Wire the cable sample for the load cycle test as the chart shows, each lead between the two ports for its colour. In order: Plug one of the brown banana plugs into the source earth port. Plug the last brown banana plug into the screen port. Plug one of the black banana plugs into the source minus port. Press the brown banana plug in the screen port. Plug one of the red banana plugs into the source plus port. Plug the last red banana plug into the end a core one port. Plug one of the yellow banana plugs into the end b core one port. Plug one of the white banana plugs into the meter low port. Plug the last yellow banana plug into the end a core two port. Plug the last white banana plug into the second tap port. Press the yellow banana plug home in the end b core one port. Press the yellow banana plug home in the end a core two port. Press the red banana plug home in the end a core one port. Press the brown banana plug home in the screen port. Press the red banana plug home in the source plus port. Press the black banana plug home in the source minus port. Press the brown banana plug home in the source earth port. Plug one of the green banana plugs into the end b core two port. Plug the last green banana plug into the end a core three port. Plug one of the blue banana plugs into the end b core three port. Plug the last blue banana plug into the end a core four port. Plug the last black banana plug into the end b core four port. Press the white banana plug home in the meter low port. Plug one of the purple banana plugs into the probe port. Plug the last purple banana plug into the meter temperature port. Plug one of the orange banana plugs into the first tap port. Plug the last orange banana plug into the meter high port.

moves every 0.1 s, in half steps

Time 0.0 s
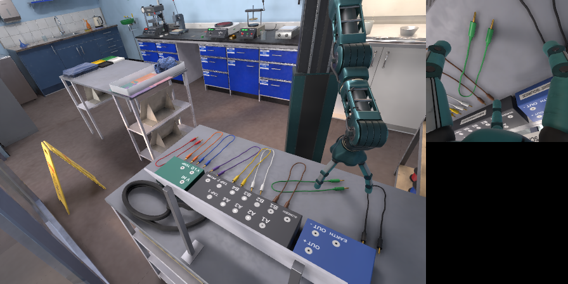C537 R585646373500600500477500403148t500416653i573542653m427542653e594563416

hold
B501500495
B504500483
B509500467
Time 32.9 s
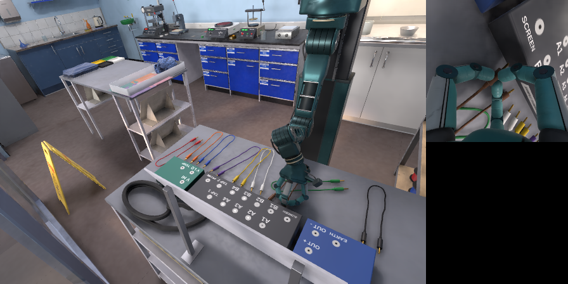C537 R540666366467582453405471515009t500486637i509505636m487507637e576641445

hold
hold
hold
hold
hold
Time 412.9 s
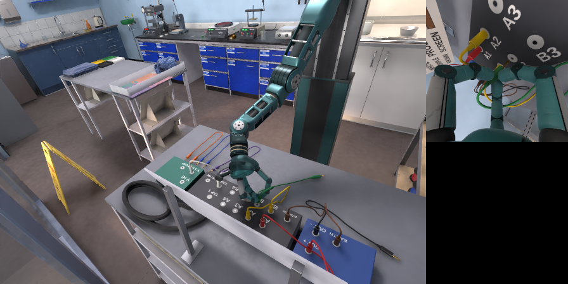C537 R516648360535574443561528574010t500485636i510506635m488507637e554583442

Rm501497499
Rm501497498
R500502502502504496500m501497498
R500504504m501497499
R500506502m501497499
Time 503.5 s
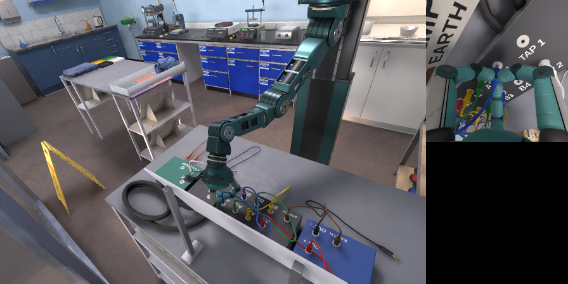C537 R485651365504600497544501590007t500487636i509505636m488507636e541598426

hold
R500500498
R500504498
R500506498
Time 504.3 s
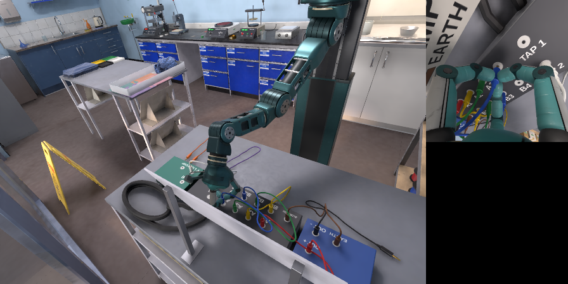C537 R485652365503600496544502590008t500487636i509505635m488507636e541598426

R502518500m520490484
R502518500m520490484
R502518500m520490484
R504520500m520490484
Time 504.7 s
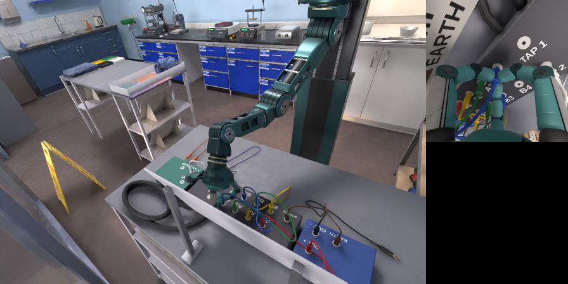C537 R485652365503600496544502590008t500487636i509505635m488507636e541598426

R504522500m520490484
R504526500m520490484
R504528500m520491484
R504530498m520491484
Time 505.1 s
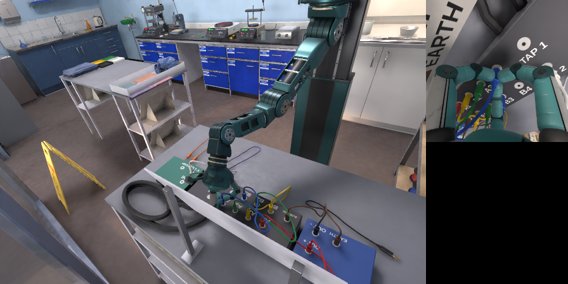C537 R485653365503600496544503590007t500487635i509505635m488507636e541598426

R504528498m520491484
Rm520491484
Rm520491484
Rm520491484
Rt500514489m520491484
Rm520491484
R504514498m520491484
R502508500i483491486m520491485
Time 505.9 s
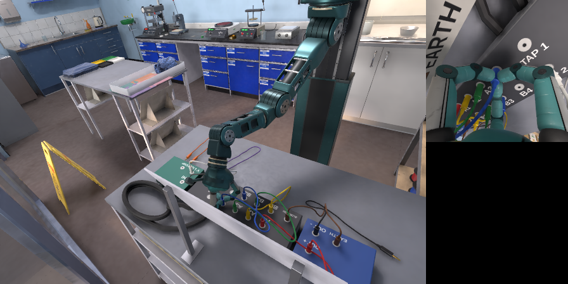C537 R485654365503600496544502590007t500487635i509505635m489507635e541598426

R502500500i483491485m520491484
R502494500i483491485m520492484
R502492500500500500500i483491485m520492484
Ri483491485m520492484
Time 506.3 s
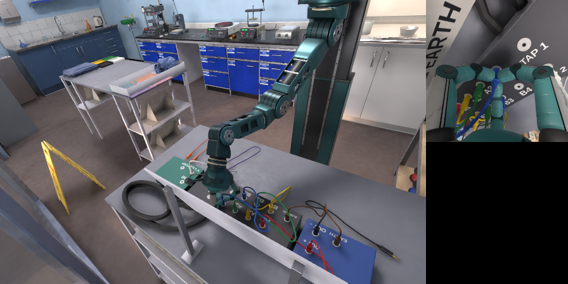C537 R485654365504600497544501590007t500487636i509505636m489507636e541599426

Ri483491485m520492484
Ri483491484m520492483
Rt500511492i486493489m516494488
R500496498t500504498i495497497m506498497
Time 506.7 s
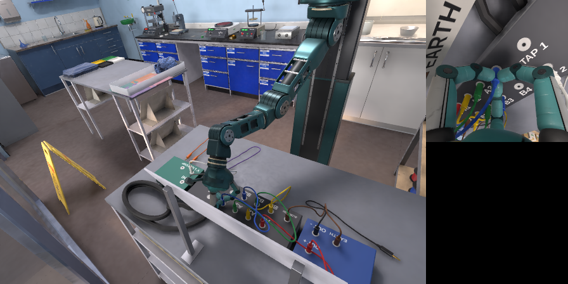C537 R485654365503600497544502590007t500487636i509505636m489507636e541599427

Rt500499500i501500500m499500500
R502498500t500498500
Rt500498499i502501499m498501499
R500502500t500498499i502501499m498501499
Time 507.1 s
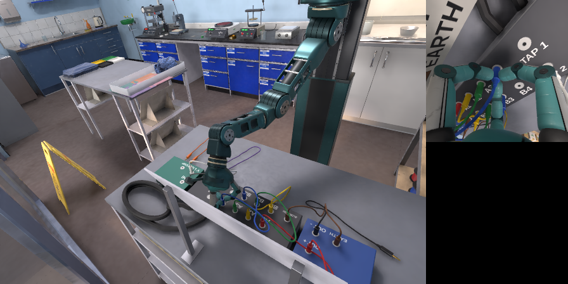C537 R485654365503600496544502590012t500485636i511506636m487508636e541599426

Rt500495500i506504500m495503500
Ri507504500
hold
hold
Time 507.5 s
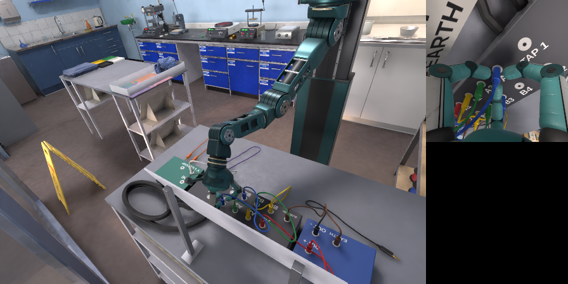C537 R485654365503600496544502590023t500480636i517510636m483510637e541598426

hold
R500502502
hold
R500502502
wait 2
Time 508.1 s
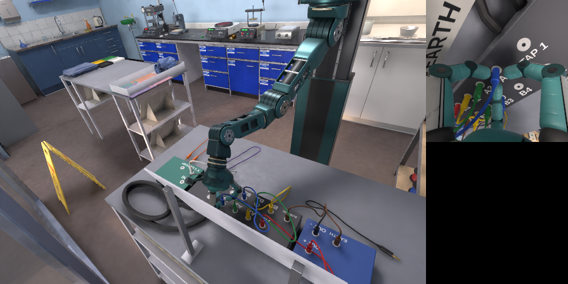C537 R485654365503600496544502590024t500480636i518510636m482510637e541599427

hold
R502482500
R502460502
R506438504
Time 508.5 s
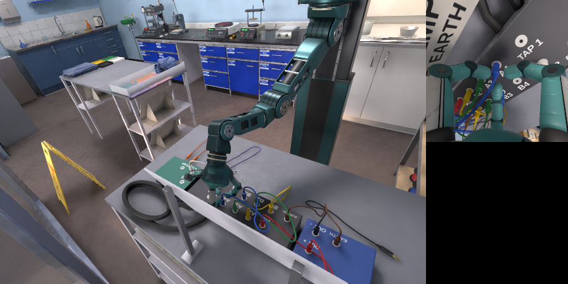C537 R485648366503600496544502590024t500480636i518510636m482510637e541599427

R511430509502496500500
R515442511506484504500
R515462511510472507500
R517474509511468507500
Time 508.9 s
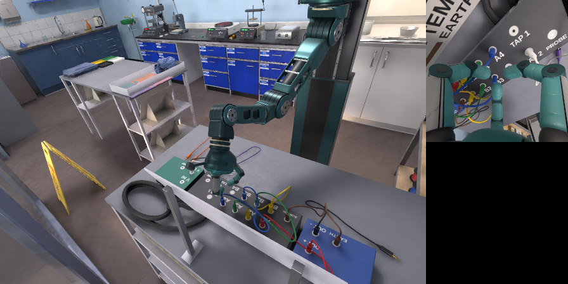C537 R488638368500600500534500594024t500480636i518510636m482510637e541599426

R517476509511466507500
R521480514509466509500
R525482514509466509500
R529484514510466507500
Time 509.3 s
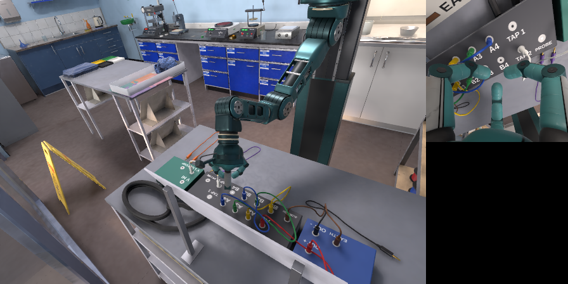C537 R493633371492599507506493600024t500480636i518510636m482510637e543601426

R531484514508466507500
R533488515508468507500
R535490515508468507500
R539490515508466507500
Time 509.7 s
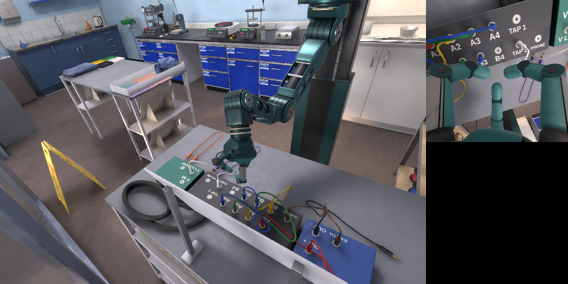C537 R500630374484598509482488598024t500480636i518510636m482510637e546604426

R543492515508466507500
R545494512501468510500
R547496512493470513500
R549498512487474515500
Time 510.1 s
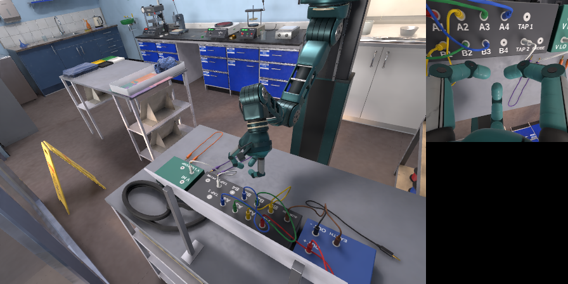C537 R510629377473596502461487591024t500480636i518510636m482510637e552611428

R551498510483478517500
R556500508481476515500
R558502507483474515500
R562504503485472513500
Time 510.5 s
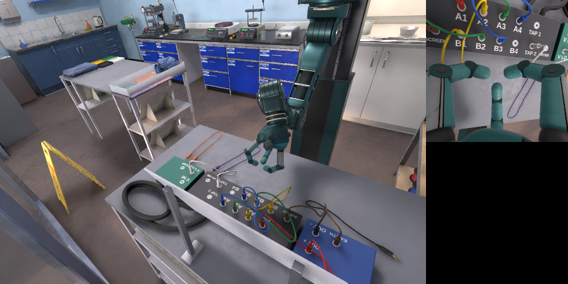C537 R522629378463591483446493584024t500480636i518510636m482510637e562622435

R568506499487472513500
R570506497489470513500
R573508496491468511500
R573510492493468510500
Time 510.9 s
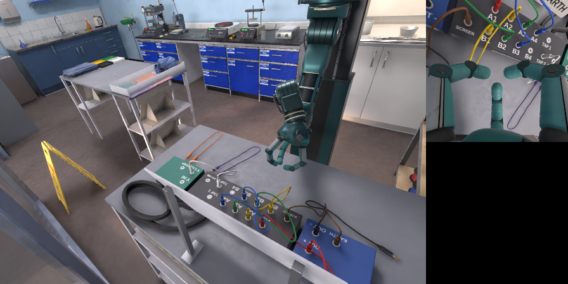C537 R535630376460586469430493572024t500480636i518510636m482510637e571629441

R573512488493466510500
R574512482495464510500
R572514478499466510500
R568514473499466510500
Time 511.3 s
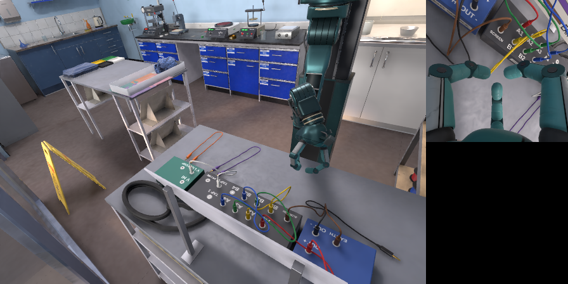C537 R553633371463582455414488549024t500480636i518510636m482510637e579632445

R566516471501466508500
R565518469501466510500
R565518467501466510500
R563518463501466510500
